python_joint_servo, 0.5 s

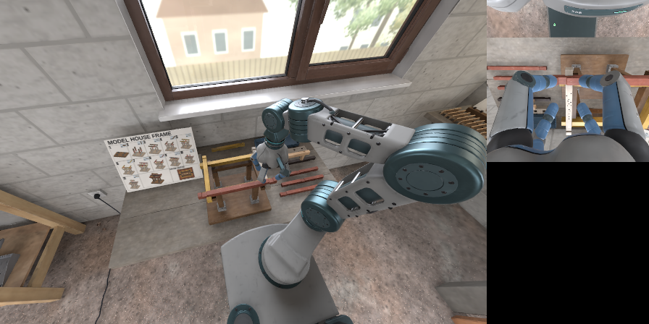R joints 60 -90 -21 130 2 71 -16, 338 -39 303, 0 -1 -100, 72 70 0, 61, tips 0 -40 157, 40 0 157, 0 40 157, -40 0 157. Torso joints 576. Base. Head -14 52. Camera 13 144 821, 60 -15 -78, -25 -97 0
arm.servo_j([1.050, -1.566, -0.365, 2.274, 0.033, 1.233, -0.287])
arm.gripper.move(0.061)
arm.move_thumb(0.000, -0.040, 0.157)
arm.move_index(0.040, 0.000, 0.157)
arm.move_middle(0.000, 0.040, 0.157)
arm.move_ring(-0.040, 0.000, 0.157)
torso.move(0.576)
base.move(0.000, 0.000, 0.000)
head.move(-0.251, 0.902)

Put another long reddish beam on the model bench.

arm.servo_j([0.837, -1.674, -0.296, 2.223, 0.004, 1.215, 0.061])
arm.gripper.move(0.060)
arm.move_thumb(0.000, -0.041, 0.157)
head.move(-0.253, 0.901)
